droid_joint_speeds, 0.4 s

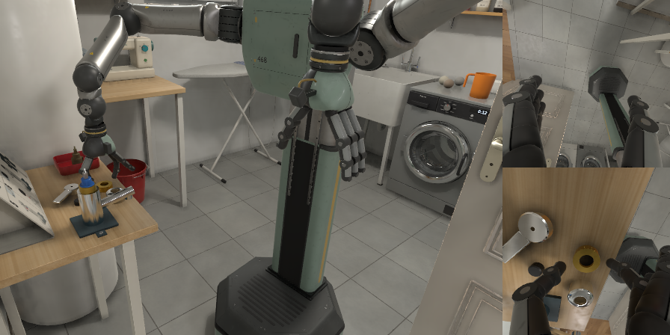R joints 94 53 -123 94 -59 1 -59, 514 -363 39, 0 0 -100, -99 -16 0, 62, tips 0 -41 145, 23 102 129, 0 39 147, -23 96 135. L joints 153 55 -141 124 -77 29 -123, 422 332 332, 0 0 -100, 0 -100 0, 126, tips 0 76 145, 23 -74 147, 0 -74 147, -23 -74 147. Torso joints 777. Base. Camera 913 622 573, -67 -60 -44, -68 73 5

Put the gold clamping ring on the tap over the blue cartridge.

[-0.09, -0.04, 0.00, -0.06, 0.07, -0.03, -0.01, 0.53, 0.000, 0.000, 0.000, 0.000, 0.002, 0.001, 0.000, 0.002, 0.000, 0.000, 0.002, -0.003, 0.00, 0.00, 0.00, 0.00, 0.00, 0.00, 0.00, 0.00, 0.000, 0.000, 0.000, 0.000, 0.000, 0.000, 0.000, 0.000, 0.000, 0.000, 0.000, 0.000, 0.000, 0.000, 0.000, 0.000]
